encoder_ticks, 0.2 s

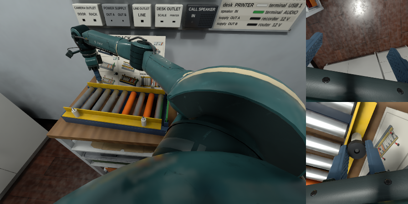R joints 86 31 -74 41 -103 96 -49, 625 -343 109, 0 0 -100, 85 -53 0, 29. L joints -25 131 30 98 127 -84 25, 433 341 256, 0 0 -100, 0 100 0, 110. Torso joints 324. Base. Head -56 45. Camera 75 -67 455, 40 -58 -71, -83 -56 0
3031,2397,1202,2513,881,3145,1490,29,1765,3544,2387,3159,3488,1096,2335,110,324,0,0,2048,1415,2560

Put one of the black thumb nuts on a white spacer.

3028,2395,1211,2511,873,3148,1790,16,1765,3544,2387,3159,3488,1096,2335,110,324,0,0,2048,1417,2560
